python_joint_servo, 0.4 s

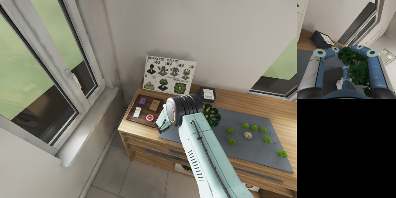R joints -29 71 90 -109 97 -117, 601 74 950, 70 -69 16, -71 -67 20, 29, tips 0 -21 147, 19 11 146, -21 12 146. Torso joints 320. Base. Head 15 48. Camera 44 230 1570, 65 17 -74, 26 -97 0
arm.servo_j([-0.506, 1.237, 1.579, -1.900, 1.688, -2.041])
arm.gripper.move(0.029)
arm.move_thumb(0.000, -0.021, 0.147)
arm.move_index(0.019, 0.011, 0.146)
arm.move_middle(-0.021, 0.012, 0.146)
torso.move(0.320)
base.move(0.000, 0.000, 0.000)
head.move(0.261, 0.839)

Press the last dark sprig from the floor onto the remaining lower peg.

arm.servo_j([-0.501, 1.231, 1.602, -1.901, 1.693, -2.025])
arm.gripper.move(0.013)
arm.move_thumb(-0.001, -0.014, 0.144)
arm.move_index(0.016, 0.008, 0.145)
arm.move_middle(-0.014, 0.006, 0.143)
